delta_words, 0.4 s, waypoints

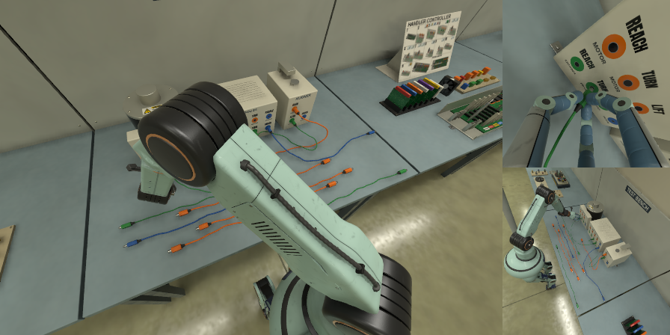R -329 606 444, -30 57 76, 70 -41 58, 9, tips 0 -14 146, 7 4 144, -13 8 147. Base. Head -22 55. Camera 670, 0 82 57, 100 0 0

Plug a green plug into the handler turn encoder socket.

R left 1 away 4 close 9t500504498i500500500m503495498 B500500500
